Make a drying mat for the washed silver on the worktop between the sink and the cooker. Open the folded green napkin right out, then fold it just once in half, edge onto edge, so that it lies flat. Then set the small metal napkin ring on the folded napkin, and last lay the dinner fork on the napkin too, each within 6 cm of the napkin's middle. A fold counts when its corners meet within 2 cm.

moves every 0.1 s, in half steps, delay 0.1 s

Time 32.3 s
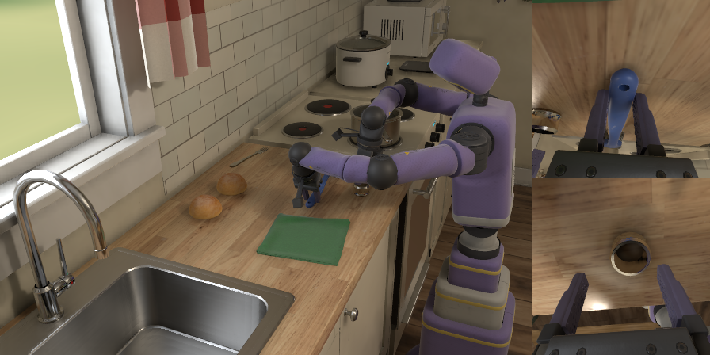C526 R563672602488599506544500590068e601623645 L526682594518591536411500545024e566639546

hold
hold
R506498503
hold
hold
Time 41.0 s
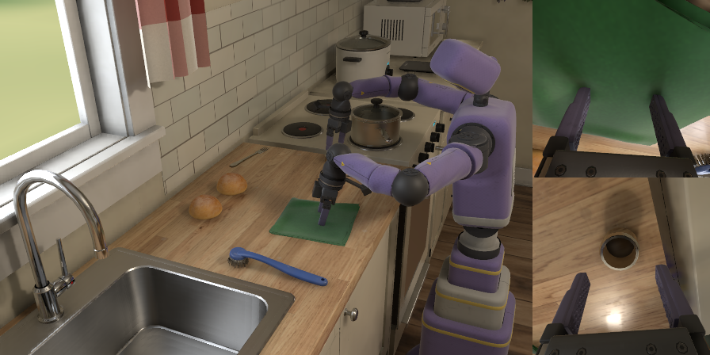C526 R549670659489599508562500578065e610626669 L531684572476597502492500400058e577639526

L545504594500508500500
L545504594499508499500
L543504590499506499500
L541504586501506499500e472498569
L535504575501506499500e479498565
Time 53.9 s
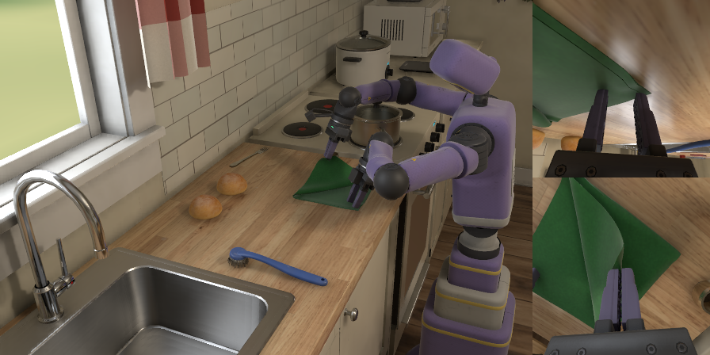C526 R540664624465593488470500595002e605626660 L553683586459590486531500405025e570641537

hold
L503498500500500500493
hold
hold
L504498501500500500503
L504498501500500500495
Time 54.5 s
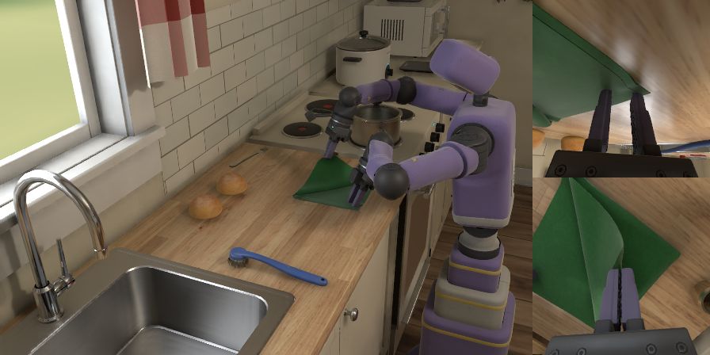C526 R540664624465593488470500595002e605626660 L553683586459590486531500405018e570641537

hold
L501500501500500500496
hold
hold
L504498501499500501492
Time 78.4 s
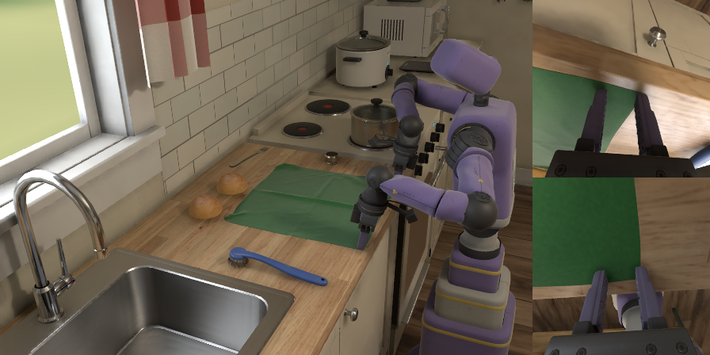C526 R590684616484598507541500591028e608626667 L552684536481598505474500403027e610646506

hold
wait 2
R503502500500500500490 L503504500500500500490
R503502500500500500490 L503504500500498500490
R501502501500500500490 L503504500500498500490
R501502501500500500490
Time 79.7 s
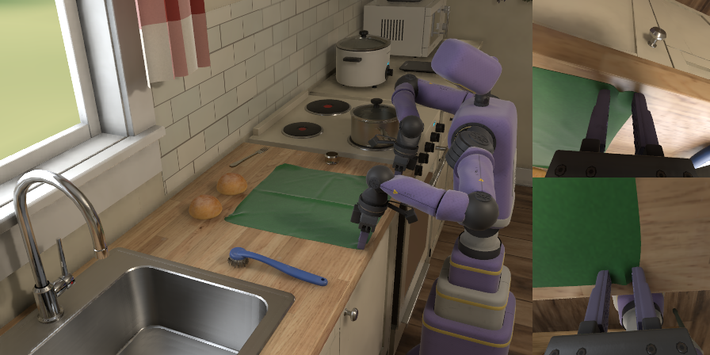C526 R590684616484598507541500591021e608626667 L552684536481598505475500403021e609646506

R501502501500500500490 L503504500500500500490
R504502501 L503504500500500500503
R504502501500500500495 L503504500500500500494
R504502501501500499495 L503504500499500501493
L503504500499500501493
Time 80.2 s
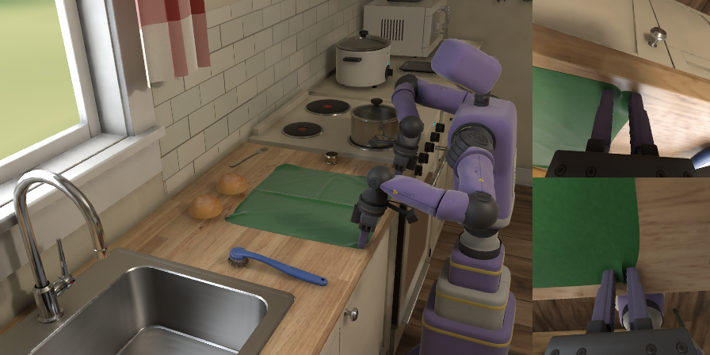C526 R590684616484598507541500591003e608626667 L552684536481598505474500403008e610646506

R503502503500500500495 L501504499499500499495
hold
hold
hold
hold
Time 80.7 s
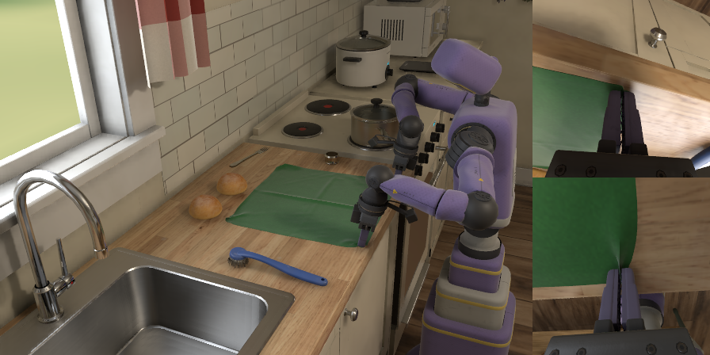C526 R590684616484598507541501591002e608626667 L552684536481598505474500403002e609645506

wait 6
R502482504497498503500 L500484500500500508500
R499458504492494506500 L497460500504500517500
R499434507488490508500 L497434503505498524500e511512499
R499420507483488509500 L497416503504498528500e508516500
R499410507481488512500 L497406503506498532500
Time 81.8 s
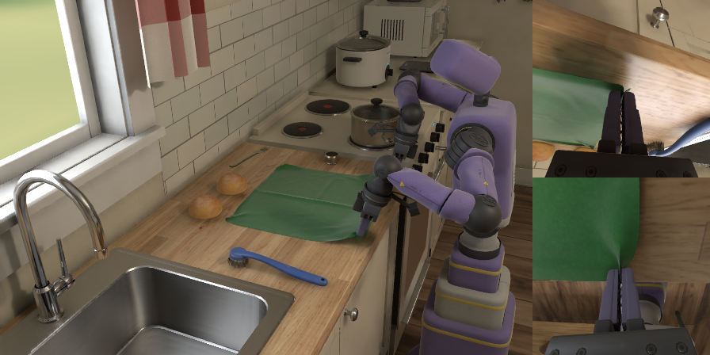C526 R589671617478597496535512593002e614621673 L551671537465593509475500403002e612648506

R497406506479488514500 L494404503507498534500
R499406504479486514500 L494404503506498535500
R500406503479486514500 L496402502508500536500
R501406501479486514500e532482518 L497404500508500536500e486500504
R503406500479486514500e529482515 L499406501508498536500e480498504
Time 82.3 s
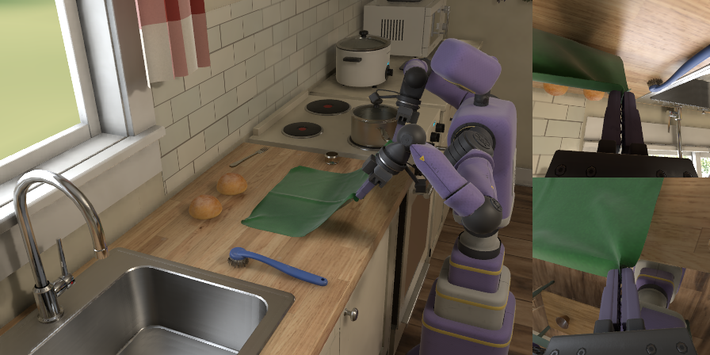C526 R588646617468591473520534592002e624616680 L549645538438577515476499403002e611648506

R504410501479486514500 L499408501508498536500e480492504
R504410501479486514500 L500408500508498536500e480486504
R503410500477486514500 L503408500508498536500e480484504
R503410500477486514500 L503408500508498536500
R506412500478486515500 L504408498508498536500
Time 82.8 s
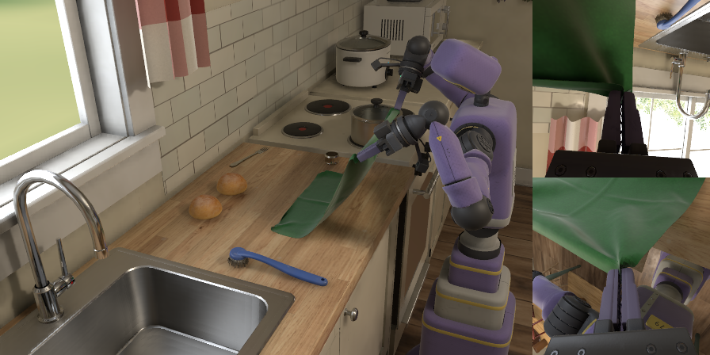C526 R588621617462579451503554584002e628613682 L549621538416551519477499403002e606645507

R508410500478486515500 L508408497508498536500
R517410496479486514500 L517408493508498536500
R524412492479486514500 L522410490509498535500
R530418487479488514500 L526416489509498535500
R533426487479488514500 L528424487507498534500
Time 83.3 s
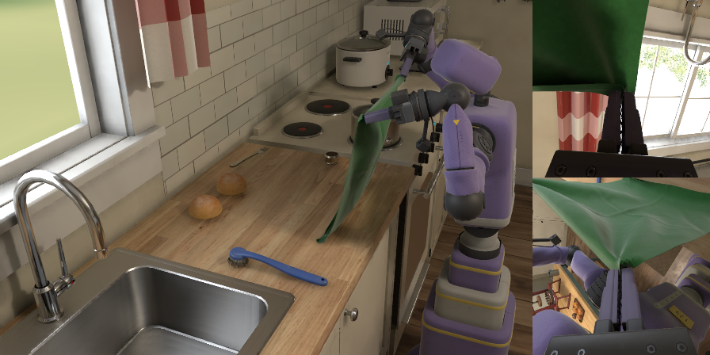C526 R592598614460562433486568572002e629609680 L553597536404521521479499402002e602640508

R532436488482488511500 L528434487507498528500
R528446490486490509500e505486494 L525444490505498524500
R524458492489492506500e507488495 L521458492504498517500
R520470496492494506500 L517470493502498513500
R513484498 L511482497
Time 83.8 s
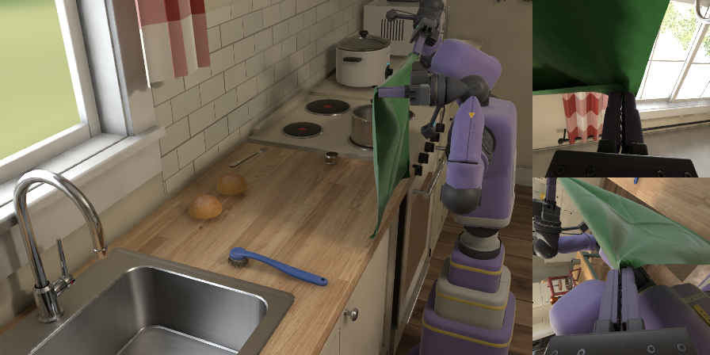C526 R597586612462551423476575562002e630606679 L558585534402503521479500402002e600637509

R507494501
hold
hold
R506498503
hold
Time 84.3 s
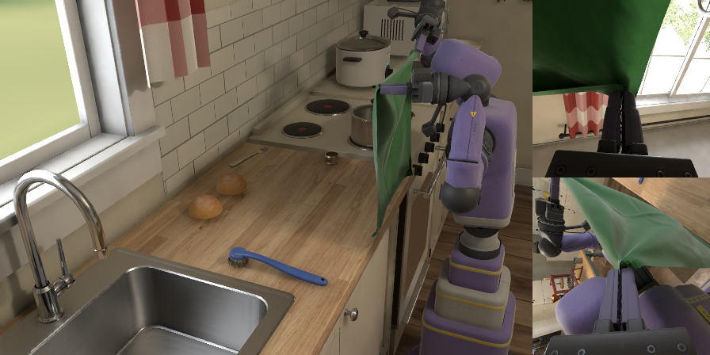C526 R598585611462550422474575561002e630605679 L559584533402501520480500402002e600636509

hold
hold
hold
hold
hold
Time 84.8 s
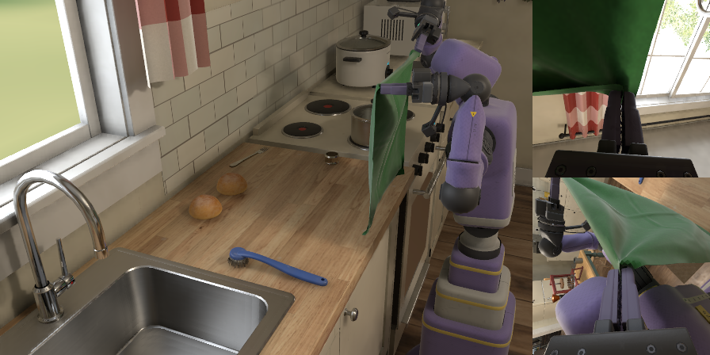C526 R598585611462550422474575561002e630605679 L559584533402501520480500402002e600636509

hold
hold
hold
hold
hold
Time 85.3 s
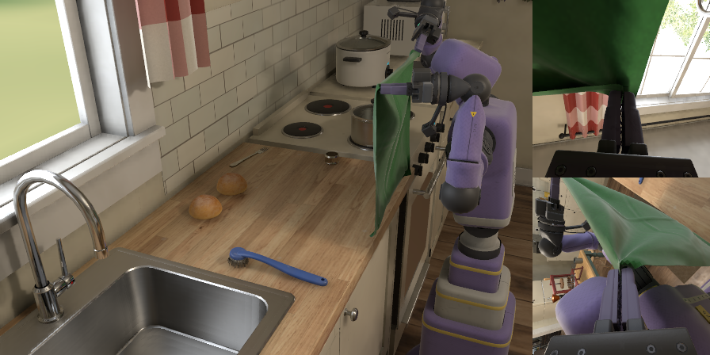C526 R598585611462550422474575561002e630605679 L559584533402501520480500402002e600636509

hold
hold
hold
hold
hold
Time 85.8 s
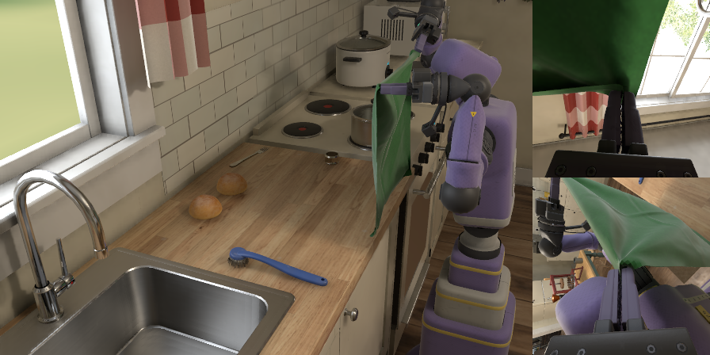C526 R598585611462550422474575561002e630605679 L559584533402501520480500402002e600636509

hold
hold
hold
hold
hold
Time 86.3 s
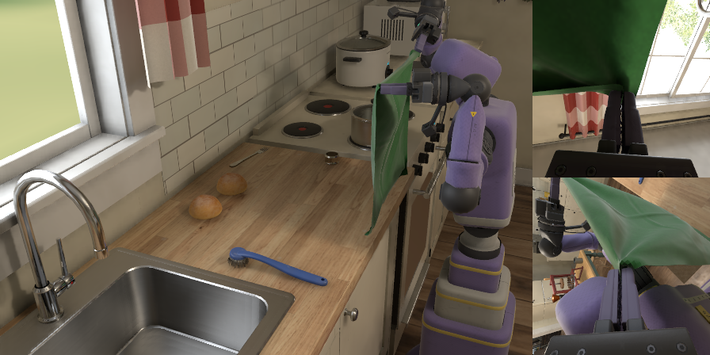C526 R598585611462550422474575561002e630605679 L559584533402501520480500402002e600636509

hold
hold
hold
hold
hold
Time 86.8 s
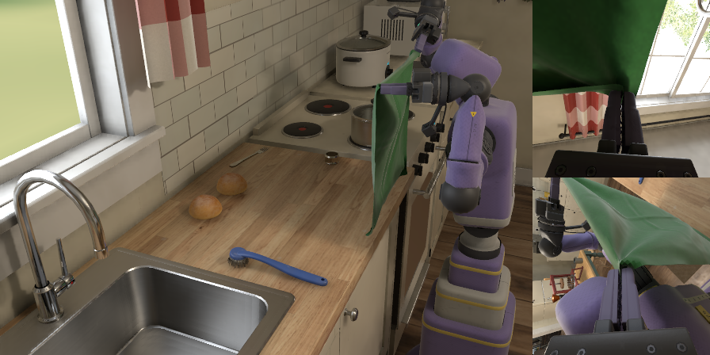C526 R598585611462550422474575561002e630605679 L559584533402501520480500402002e600636509

hold
hold
hold
hold
hold
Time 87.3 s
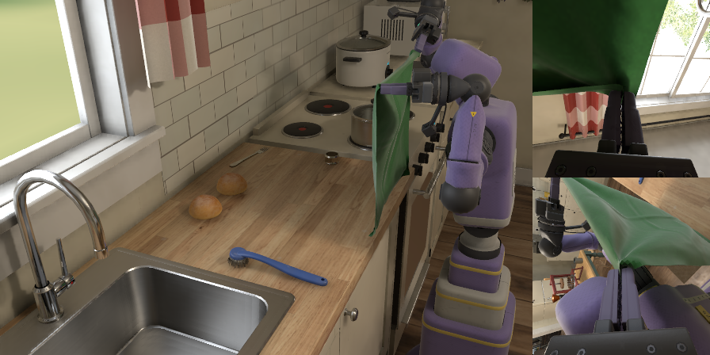C526 R598585611462550422474575561002e630605679 L559584533402501520480500402002e600636509

hold
hold
hold
hold
hold
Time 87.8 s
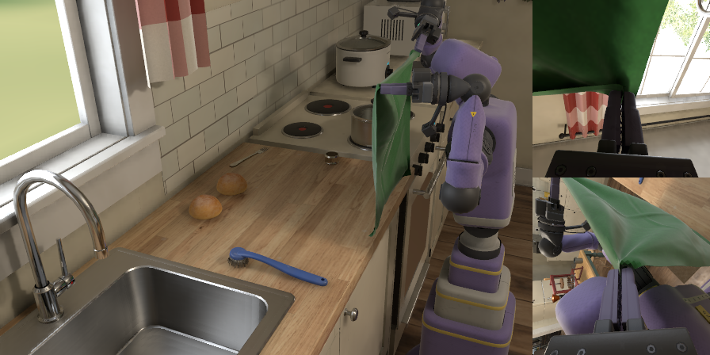C526 R598585611462550422474575561002e630605679 L559584533402501520480500402002e600636509

hold
hold
hold
R510498501 L512498495
R515498498 L522498490
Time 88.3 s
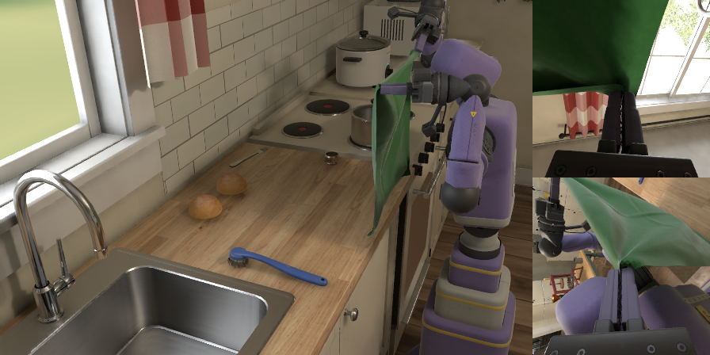C526 R598585611462550422474575561002e630605679 L560584533402501520480500402002e600636509

R521500495 L532500486
R524504492 L537504482
R522510493 L539512481
R521516495 L535518483e525524487
R517522499 L523526489
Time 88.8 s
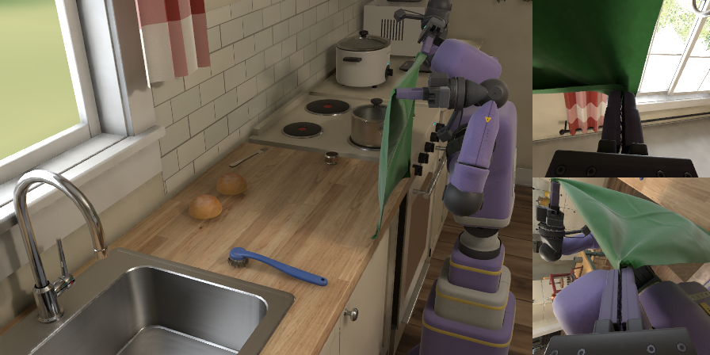C526 R602587609462550423474575561002e632606680 L568586529402500520480500402002e603639508

R510528501 L514532496500500500500
R500532506501502501500 L501534501
R489534512503504503500 L485532508500500497500
R466524523507508507500 L453522525500498492500
R439516534512512511500 L424514539498496487500
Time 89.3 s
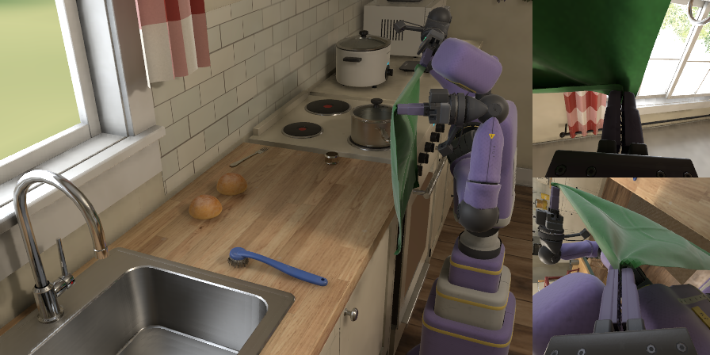C526 R599595611458551425474573564002e632610684 L564595531402503520480500402002e609647507

R426516541513516512500 L413516546496496486500
R424522542515518513500 L413522546496496486500
R427532542516518515500 L419532542498496485500
R427542542519518515500 L421542542496496483500
R426548543519520512500 L423548541496496483500
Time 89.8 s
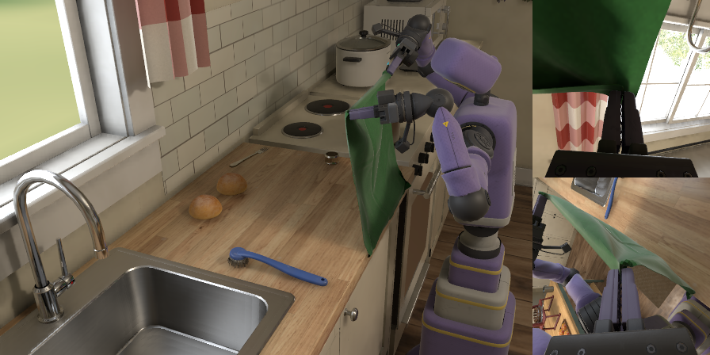C526 R577603621441555440477560577002e629615684 L539603543403519516484500401002e603639508

R426550543520520510500e492514500 L423552541496496483500
R427552542522520509500 L424554539498496482500
R427554542523522510500 L427556539498496482500
R428556541525522509500 L428558538498494482500
R431560540524522506500 L430562536498494482500
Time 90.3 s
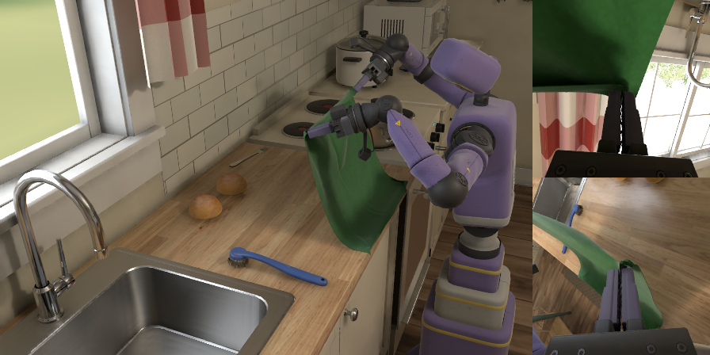C526 R555619632427559464489541590002e625619683 L517618554407536512487500401002e591633513

R433562539524520503500 L431564538496496480500
R433562539526518502500 L432564536496496480500
R433564539524516500500 L432564536498494482500
R434564537525514499500 L432564536499494480500e445490561
R437562537524512497500 L437562534497496479500e450488565
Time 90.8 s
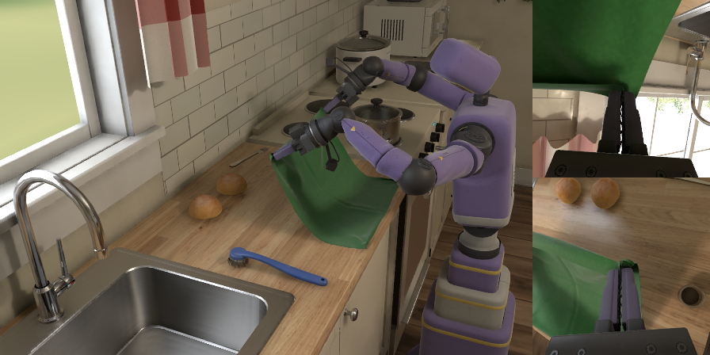C526 R537635641424563487502522597002e618622679 L499635563415551508491500400002e580631523

R441560536524510497500 L442558531498496482500
R451554531521506497500 L452550527498496485500
R462544525517504496500 L461542522499498486500
R471534520514504496500 L471532517499498489500
R481524515511504499500 L481524512498498493500
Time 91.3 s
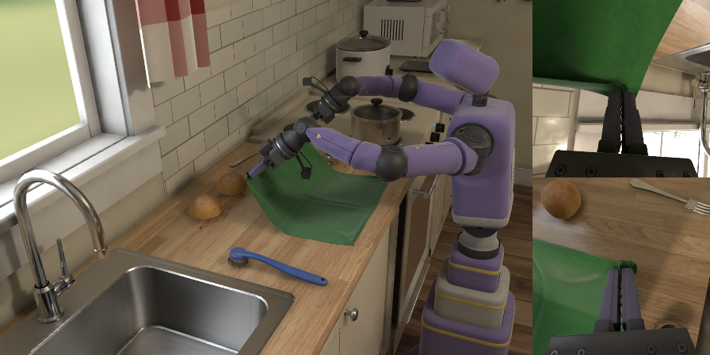C526 R522650649426567503508504600002e610627670 L484650571424565506493500400002e569630539

R493512510 L493512507
hold
L506496500
R506498503501500499500
hold
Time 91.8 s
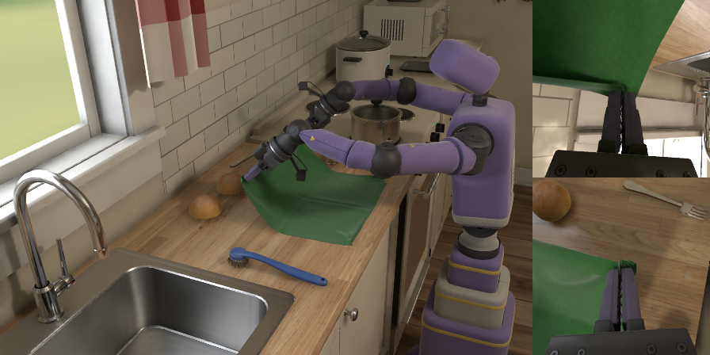C526 R520652650426567507509500600002e608629667 L481652572426567505493500400002e567631544

hold
hold
L506498500
R517496496500502497500 L515496495498500496500
R536494487498504490500 L535494485498502490500
R558494474496506483500 L555492474498506485500
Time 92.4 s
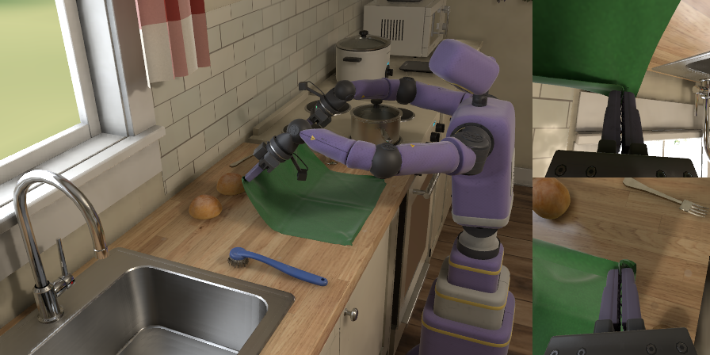C526 R522652649428569507511500599002e608627668 L484652571428569505492499400002e568631542

R579492463495508476500 L576492463497508476500
R591494458494508471500 L590494457494508471500
R600498455494508468500 L595496454494510468500
R601506454494508468500 L598504454494510468500
R600514455494510468500 L598512454494510468500
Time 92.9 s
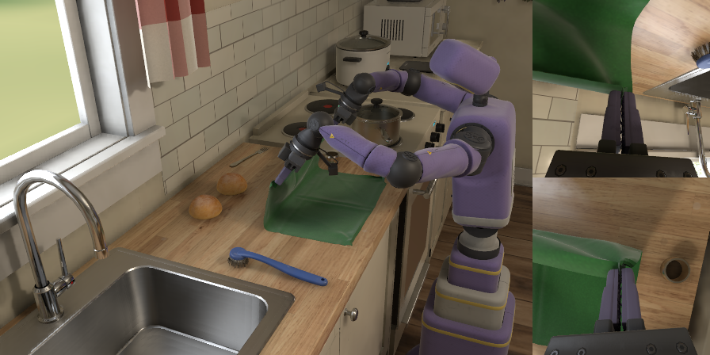C526 R543651638446584508517502598002e611623670 L504651560446584507484498401002e575630530

R597524455496510469500 L595524454496510469500
R591542458496508472500 L591540458496508472500
R584554463494506473500 L583554462496508475500
R576560466495506476500e493520499 L575560465496506478500
R565560473496506480500e491518495 L564558471496506480500
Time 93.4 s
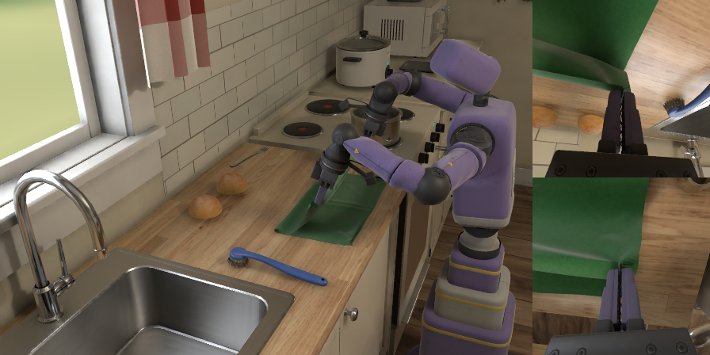C526 R569664626471595506526501597002e611624671 L530663548470595507476499403002e589636515

R553554477498504485500 L551552476498506485500
R540544482498502487500 L540542482498504487500
R529532489500502492500 L530532487497502492500
R521520495500502494500 L521520492498502496500
R513508498
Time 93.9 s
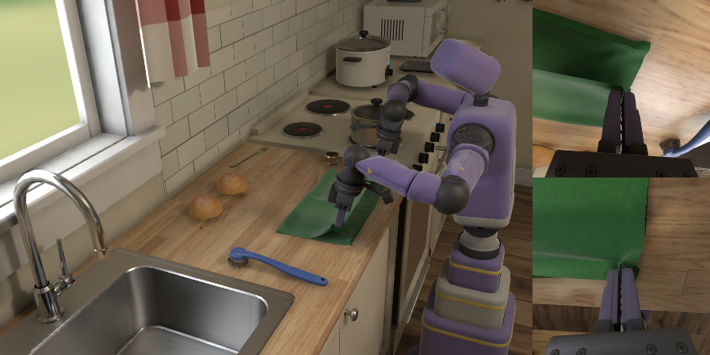C526 R578674621480598506528500596002e610628670 L539674543480598506472500404002e596637511

hold
L503498500
hold
R504500501504500498500
R504500501510500495500 L507498498
R506500503519500491500 L510500495
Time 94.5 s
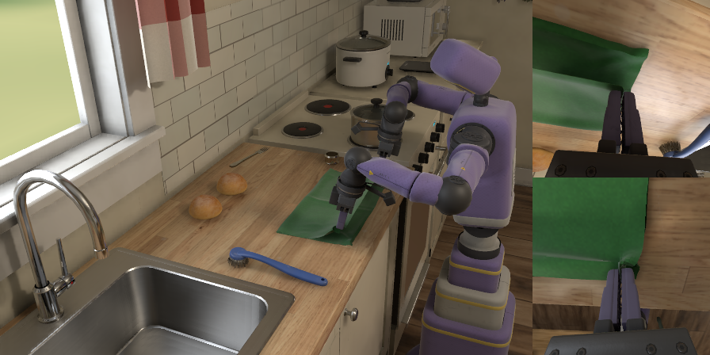C526 R578675621482598509528496596002e609628669 L540675543480598506472500404002e597637510

R508500500528500487500 L512500495
R510502498532500486500 L515502495
R514506496533500484500e480482444 L518506492
R517518496528500487500e483484447 L521516489e514512494
R520538496518500492500e487506464 L523532489
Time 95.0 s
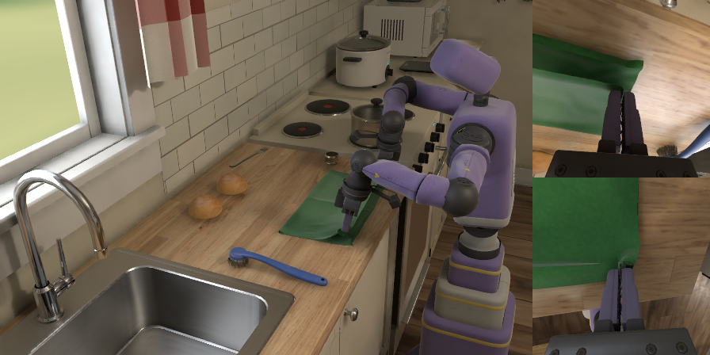C526 R580676620494594533526469592002e604625658 L543676541480598506472500404002e600638509

R518540498501500499500 L519536493
R511526502485500508500 L511526497
R507512504474500514500 L504514498
R504504504468500514500 L503506500
R503502503472500513500
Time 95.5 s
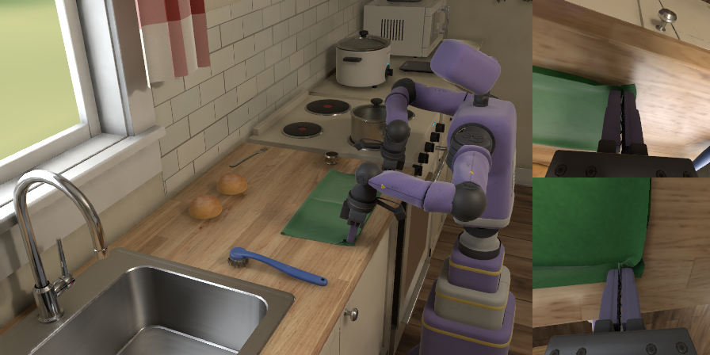C526 R583683619489596524527480594002e604627659 L545683540480598506472500404002e603640508

R504500501477500511500 L503502497
R504500501482500508500
R503500503486500506500
R503498503492500503513 L503498500500500500513
R504498504
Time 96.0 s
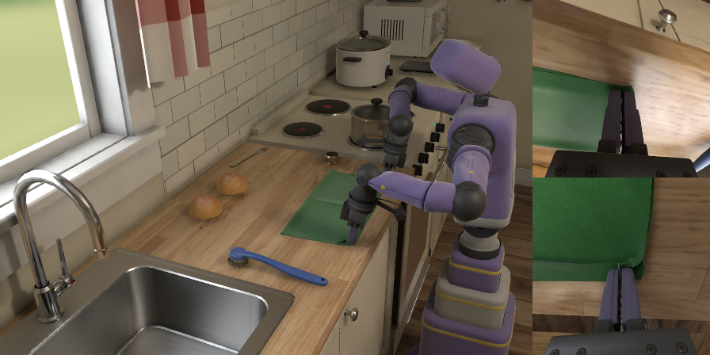C526 R582684620481598506528499596002e609629669 L545684540480598506472500404004e603640508

R506500503499500501500 L501498499
hold
R501498501
hold
R504498501500500500509 L503498500500500500509
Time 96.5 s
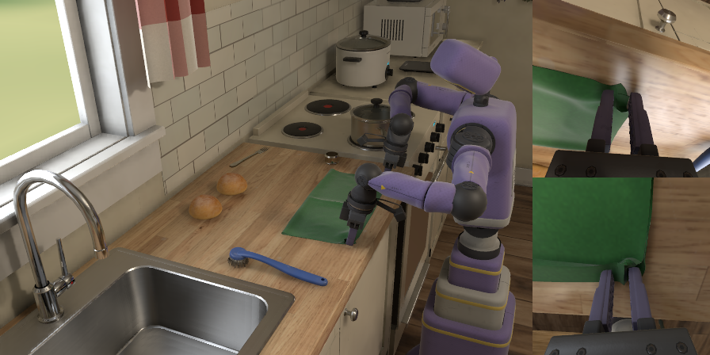C526 R583684620480598506528500596015e609629670 L545684539480598506472500404015e603640508

hold
R504500504500500500507 L501498499499500501514
L501500496
R504498504
L503498500
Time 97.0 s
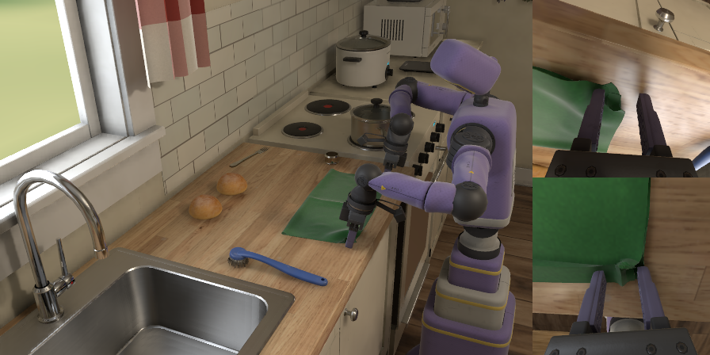C526 R583684621481598506528500596031e610629671 L545684539480598506472500404032e604640507

R501490501 L501490501
R499474501 L497474503
R496466504 L496464504
R496468504 L496466504
R500476503 L499476504
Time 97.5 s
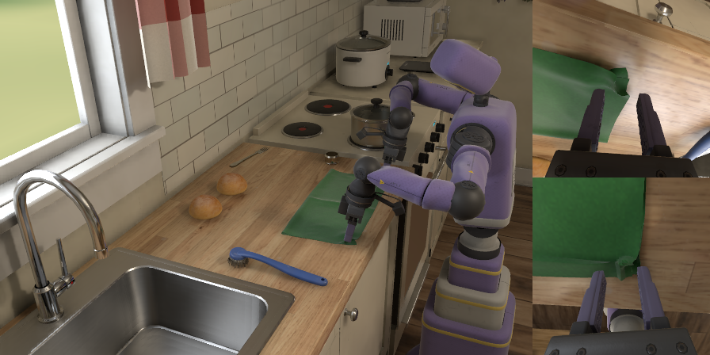C526 R582678621481598506528500596031e611626671 L544677539480598506472500404032e602639508

R501488501 L501488501
hold
hold
R489502485500500500503 L505500521
R474506472500500500505 L508504542500500500505
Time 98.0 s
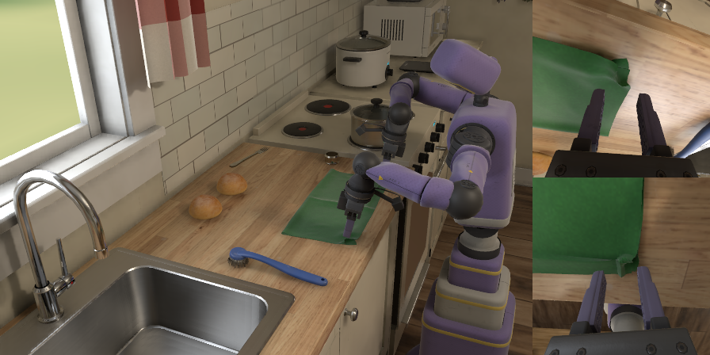C526 R581676620481598506528500596033e610626669 L544676541479598506472500404032e601639509

R469514466 L508514551
R470524465 L510522549
R480528474 L509526535
R492526488 L508524518
R500520497 L507520507
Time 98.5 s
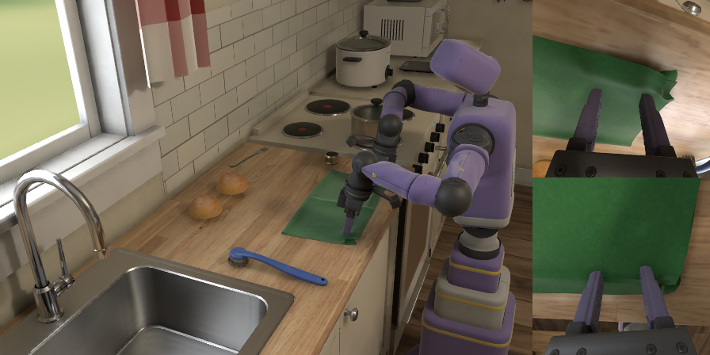C526 R573683612481598506528500596036e604630661 L545683551480598505472500404037e597638510

R504514498 L506512503
R512506495 L510506498
R518502492 L515504495
R523502489 L518504492
R529502486 L522504490
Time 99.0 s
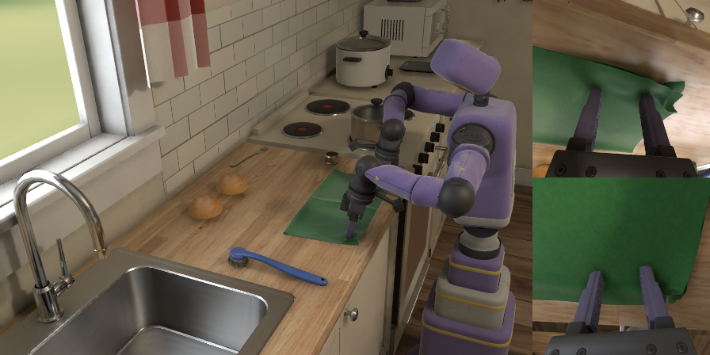C526 R576684611481598506528500596036e604630660 L547684551479598506472500404037e599639509

R529502489 L522504490
R525502490 L518504492
R519502493 L514504496
R514500496500500500500 L511500497
R510488501 L507490495
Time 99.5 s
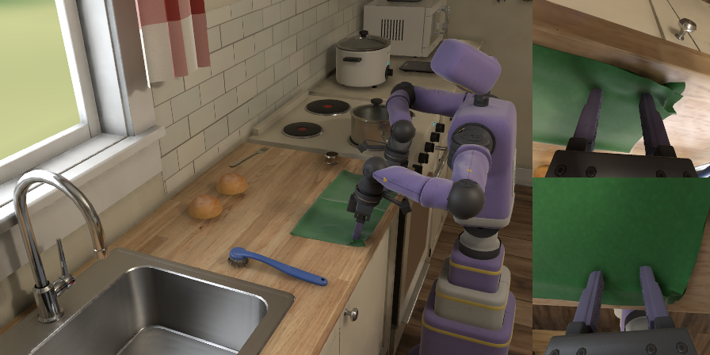C526 R582684608480598506528500596036e604630659 L551684549479598506472500404037e603639508

R507474504 L503474494
R507464507 L500462494
R506462508 L501460496
R505468507 L500466497
R506476505 L500476497
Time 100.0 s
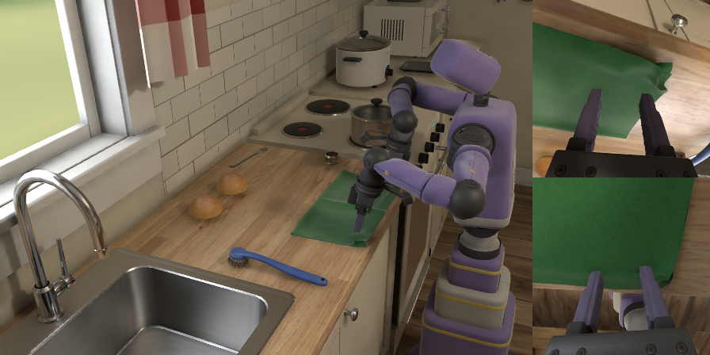C526 R582677609480598506528500596036e605626661 L551676547480598506472500404037e603639508

R506486503 L501486499
hold
R501498501
hold
hold
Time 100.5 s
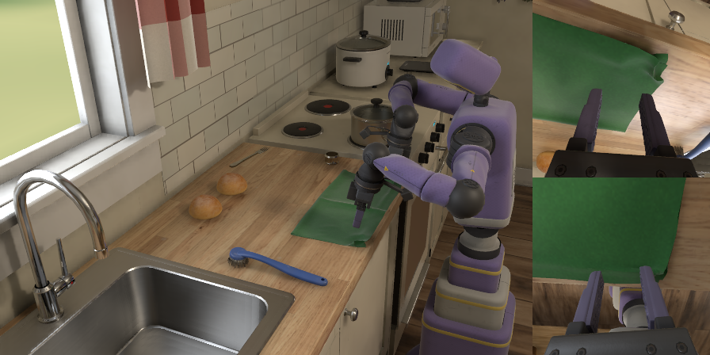C526 R583674610481598506528500596036e606624661 L550674547480598506472500404037e602638508

hold
R485492511500504500505 L497482489500500500503
R464484524499508499513 L487462475500500500508
R445480540499514499500 L474448460
R433480553499518499515 L463444445
R430486566499520499500 L455454430500502503500
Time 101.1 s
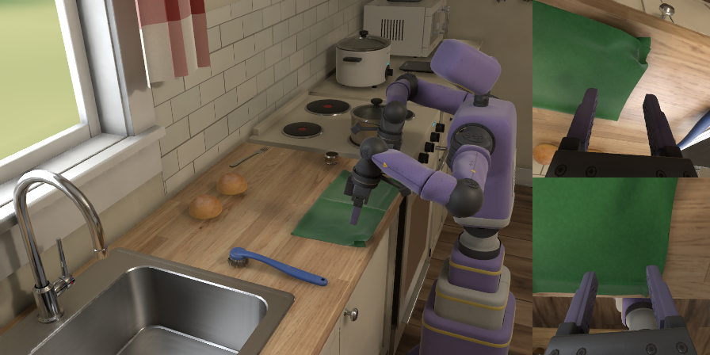C526 R573671616482598507536500593055e607624664 L546665540480598506472500404045e600637509

R432492576499522499506 L449468422502506507500
R439496585500524497500 L446476419502512513500
R447498592500522497500 L449482422502516515500
R457500593499518499500 L455488433504514517500
R466504591500516500503 L463492445502512515500
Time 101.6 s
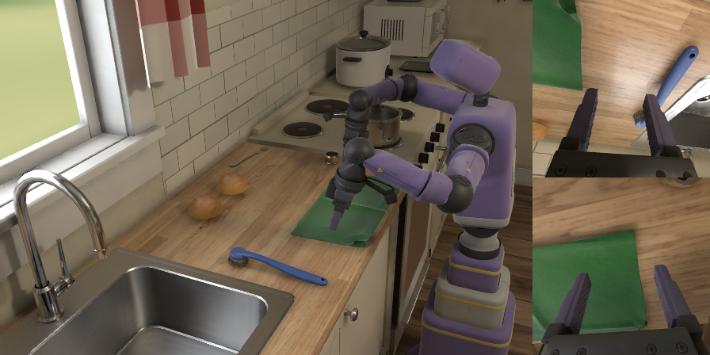C526 R555669638488599508554500584063e608627667 L531658519473596512462501407045e596636511

R477506582500512500500 L471494458502510513500
R487508569500510500500 L479496470500508508500
R494508554 L491498483499504507500
R498508538501504501500
R501504520 L504498501499500501500
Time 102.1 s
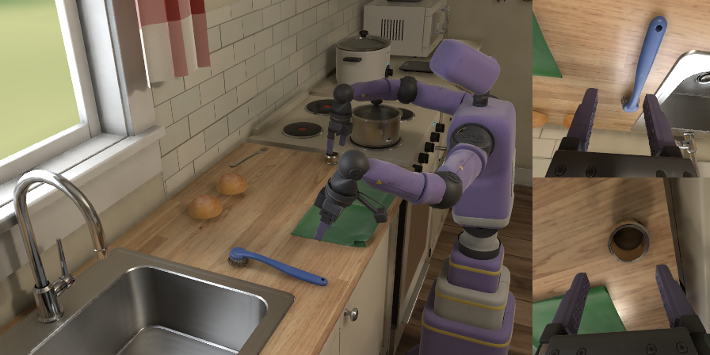C526 R549672657489599508561500579066e609629670 L525658510467593517455500410045e593635513

R505500507
L503498500
hold
hold
hold
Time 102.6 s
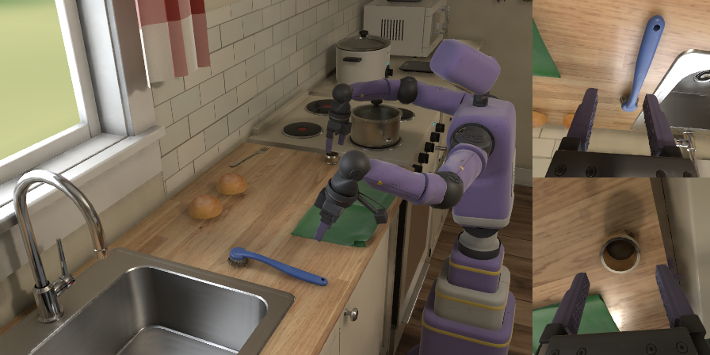C526 R549672659489599509562500578066e609629670 L525657510466593516455500410045e592635513

L503498500497498500500
L498500493492496503500
L492500485485492508500
L487500475477488511500
L483498468468486514500
L477492463460486520500
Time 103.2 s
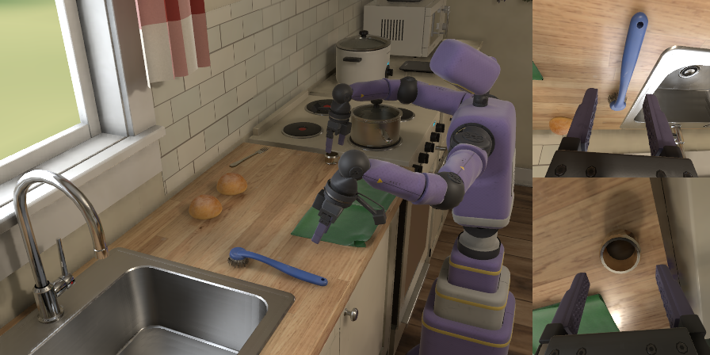C526 R549672659489599509562500578066e609629670 L522658505460592500463484409045e593636512

L474484460453488528500
L472476459448494531500
L475470459439502531500e512510492
L481468456426512528500
L489464458415524517500
